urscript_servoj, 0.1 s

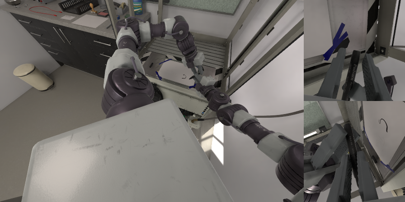R joints 80 -16 -123 67 19 -6 -171, 488 396 116, 17 96 -21, -13 -19 -97, 12. L joints 59 79 -57 101 -57 5 141, 531 408 104, 49 -36 -80, 37 -74 56, 30. Torso joints 655. Camera 80 68 567, 18 48 -86, 93 -36 0
servoj([1.3995, -0.2828, -2.1497, 1.1740, 0.3332, -0.1098, -2.9842]) # right
rq_move(226) # right
servoj([1.0300, 1.3807, -0.9980, 1.7582, -1.0036, 0.0932, 2.4685]) # left
rq_move(181) # left
set_torso([0.655])

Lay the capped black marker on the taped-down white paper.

servoj([1.3997, -0.2828, -2.1496, 1.1756, 0.3333, -0.1112, -2.9846]) # right
rq_move(254) # right
servoj([1.0415, 1.4119, -0.9853, 1.7795, -1.0218, 0.1148, 2.4772]) # left
